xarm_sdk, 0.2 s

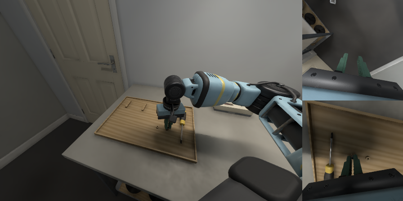R 467 -245 38, 0 1 -100, 30 95 0, 7. L 518 537 105, -1 1 -100, 0 100 1, 30. Base. Head -25 36. Camera 212 -37 420, 73 -34 -59, -42 -91 0
right.set_servo_cartesian([467.2, -245.0, 37.7, 179.8, -0.3, 162.4])
right.set_gripper_position(56)
left.set_servo_cartesian([518.1, 536.9, 105.5, 179.4, -0.4, -179.9])
left.set_gripper_position(232)
base.move(0.0, 0.0, 0.0)
head.move(-25.0, 36.0)

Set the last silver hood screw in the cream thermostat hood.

right.set_servo_cartesian([467.2, -245.4, 69.9, 179.7, -0.2, 162.3])
right.set_gripper_position(3)
left.set_servo_cartesian([518.2, 536.9, 105.5, 179.4, -0.4, -179.9])
base.move(-0.1, 0.0, 0.0)
